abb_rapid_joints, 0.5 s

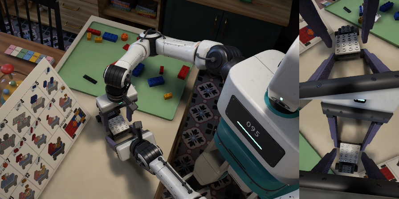R joints 30 62 -20 120 -105 113 -49, 371 -350 72, 1 0 -100, 100 -3 1, 80. L joints 75 -12 -102 72 85 -27 -8, 372 -330 20, -1 -77 -64, -100 1 0, 89. Torso joints 355. Base. Camera 658 230 1110, -34 -48 -81, -85 52 5
T_ROB_R: MoveAbsJ [30.3,62.2,-19.9,120.4,-105.2,112.6,-49.2], vmax, fine, tool0;
T_ROB_R: g_MoveTo 79.8;
T_ROB_L: MoveAbsJ [75.0,-12.1,-102.3,71.8,85.1,-27.3,-8.4], vmax, fine, tool0;
T_ROB_L: g_MoveTo 89.4;
Set_torso [354.7];
Set_base [0.0,0.0,0.0];

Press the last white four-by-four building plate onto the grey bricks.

T_ROB_R: MoveAbsJ [19.6,76.4,-7.0,127.8,-92.7,108.0,-42.9], vmax, fine, tool0;
T_ROB_L: g_MoveTo 79.7;
Set_base [-0.2,0.0,0.0];
